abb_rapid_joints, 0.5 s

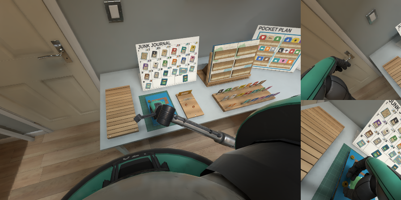R joints 1 37 -45 128 -7 -79 59, 338 -108 38, 0 -1 -100, 100 -6 0, 22, tips 15 28 124, 23 65 125, 6 66 125, -10 41 67, -22 39 60. L joints 104 70 -57 116 86 -102 43, 406 275 507, 0 0 -100, -100 0 0, 96, tips 15 12 123, 21 -106 124, 4 -106 125, -13 -107 122, -28 -104 102. Torso joints 359. Base. Head -14 54. Camera 82 -17 579, 54 -14 -83, -25 -97 1
T_ROB_R: MoveAbsJ [0.6,36.5,-44.6,127.9,-7.0,-79.4,58.9], vmax, fine, tool0;
T_ROB_R: g_MoveTo 22.3;
T_ROB_R: Set_thumb [15.4,28.2,124.3];
T_ROB_R: Set_index [23.4,65.3,125.2];
T_ROB_R: Set_middle [6.4,65.6,125.4];
T_ROB_R: Set_ring [-9.9,40.5,66.6];
T_ROB_R: Set_little [-21.7,39.3,59.8];
T_ROB_L: MoveAbsJ [103.5,69.9,-57.5,115.7,86.2,-101.5,43.0], vmax, fine, tool0;
T_ROB_L: g_MoveTo 96.0;
T_ROB_L: Set_thumb [15.1,12.0,123.1];
T_ROB_L: Set_index [21.1,-105.7,124.2];
T_ROB_L: Set_middle [4.0,-106.2,125.3];
T_ROB_L: Set_ring [-12.5,-106.9,121.5];
T_ROB_L: Set_little [-28.1,-104.4,102.2];
Set_torso [359.5];
Set_base [0.0,0.0,0.0];
Set_head [-14.2,54.3];

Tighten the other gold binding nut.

T_ROB_R: MoveAbsJ [18.7,57.5,-52.9,122.2,46.5,-46.3,0.0], vmax, fine, tool0;
T_ROB_R: g_MoveTo 22.7;
T_ROB_R: Set_index [24.2,65.5,124.8];
T_ROB_R: Set_middle [6.7,65.0,125.8];
T_ROB_R: Set_ring [-9.9,40.6,66.6];
T_ROB_R: Set_little [-21.6,39.3,59.9];
T_ROB_L: MoveAbsJ [103.4,70.0,-57.5,115.8,86.1,-101.5,43.0], vmax, fine, tool0;
Set_base [-0.1,-0.1,0.0];
